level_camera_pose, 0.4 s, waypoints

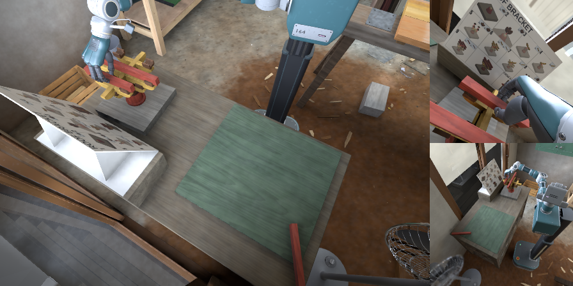R -387 620 602, -6 100 -1, -44 -4 -90, 15, tips 14 32 124, 23 62 125, 6 62 125, -10 43 56, -22 42 51. Base. Camera 1707, 0 88 47, 100 0 0
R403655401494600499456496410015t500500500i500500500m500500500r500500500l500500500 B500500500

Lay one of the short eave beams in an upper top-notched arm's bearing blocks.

R403655401494600499456496410020t500498500i500503500m500503500l501500500
